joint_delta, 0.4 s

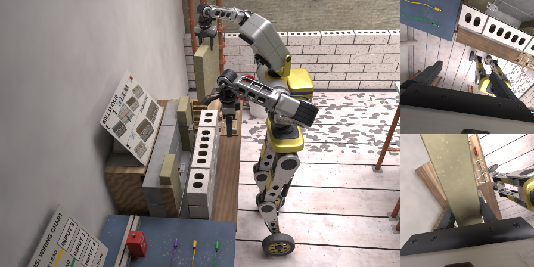R joints 149 66 -117 99 -63 113 -39, 360 -358 533, 1 0 -100, -95 31 -1, 50. L joints 13 127 19 111 137 -103 28, 278 336 559, 0 0 -100, 0 -100 0, 110. Torso joints 480. Base. Camera 318 1407 1470, 5 -75 -66, -100 0 -8

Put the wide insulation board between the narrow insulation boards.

R476403515526567431581490
